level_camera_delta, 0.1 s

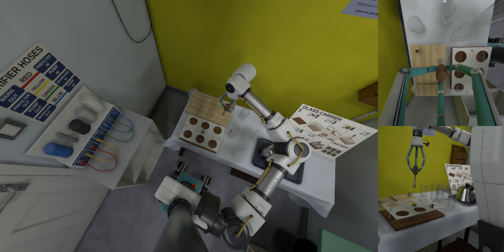R 243 760 423, 0 100 0, -81 1 -59, 25, tips 0 -17 198, 17 10 199, -17 10 199. Base. Camera 993, 0 93 36, 100 0 0

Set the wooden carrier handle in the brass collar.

R464500472500474500485t500515495i480488492m519489493 B500500500
